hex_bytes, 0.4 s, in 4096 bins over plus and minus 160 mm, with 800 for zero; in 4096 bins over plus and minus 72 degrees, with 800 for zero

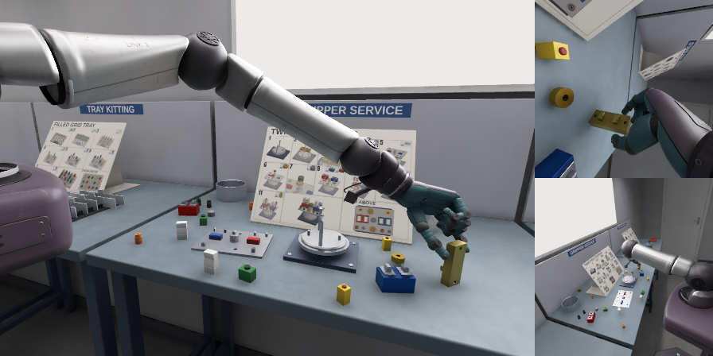R 341 242 473, 30 71 -64, 90 0 43, 26, tips 15 18 124, 15 75 125, 6 44 74, -10 41 66, -21 39 59. Base. Camera 311, 0 23 97, 100 -1 0

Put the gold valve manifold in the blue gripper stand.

8A37FF8AD800800800BA0800800800800800800800800800800800800800800800800800800
